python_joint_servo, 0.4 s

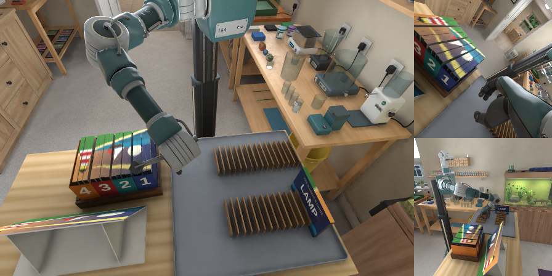R joints 92 53 -115 74 -66 100 17, 473 -345 185, 3 9 -100, -100 2 -3, 32, tips 15 23 125, 24 70 125, 7 70 125, -10 40 66, -22 39 59. Torso joints 843. Base. Camera 856 -416 757, -60 27 -76, 40 92 1
arm.servo_j([1.610, 0.920, -2.011, 1.285, -1.149, 1.746, 0.292])
arm.gripper.move(0.032)
arm.move_thumb(0.015, 0.023, 0.125)
arm.move_index(0.024, 0.070, 0.125)
arm.move_middle(0.007, 0.070, 0.125)
arm.move_ring(-0.010, 0.040, 0.066)
arm.move_little(-0.022, 0.039, 0.059)
torso.move(0.843)
base.move(0.000, 0.000, 0.000)

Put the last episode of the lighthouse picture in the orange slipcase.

arm.servo_j([1.540, 0.789, -1.911, 1.146, -0.912, 1.593, 0.702])
arm.move_middle(0.007, 0.071, 0.125)
arm.move_little(-0.021, 0.039, 0.059)
